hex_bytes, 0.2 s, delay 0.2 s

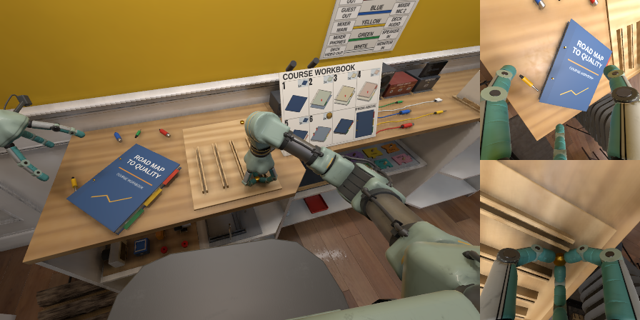R 59 576 407, 0 100 0, 22 0 -97, 15, tips 0 -16 132, 13 8 131, -13 7 131. L -523 421 400, 38 91 17, 81 -42 41, 142, tips 0 82 147, 71 -41 147, -71 -41 147. Base. Head -9 49. Camera 587, 0 75 66, 100 0 0

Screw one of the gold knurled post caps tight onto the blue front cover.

8017FE70F800800800FFF80080080080080080080C7F7803800800800800800800000800800800800800800800800800800800800800800
